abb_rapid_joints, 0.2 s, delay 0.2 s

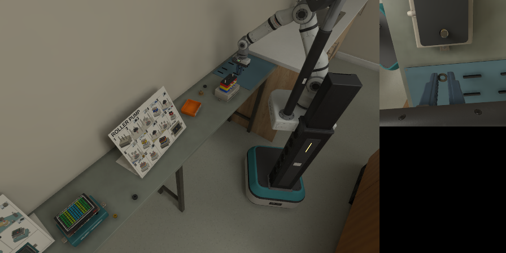R joints -64 26 113 -1 41 96, 275 432 996, 1 0 -100, 53 85 1, 14. Torso joints 556. Base. Camera -1085 603 1947, 65 8 -75, 13 -99 0
MoveAbsJ [-63.7,25.6,112.7,-0.6,41.4,96.3], vmax, fine, tool0;
g_MoveTo 14.4;
Set_torso [556.0];
Set_base [0.0,0.0,0.0];

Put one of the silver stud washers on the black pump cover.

MoveAbsJ [-69.9,22.5,107.5,-0.3,49.9,102.1], vmax, fine, tool0;
g_MoveTo 11.3;
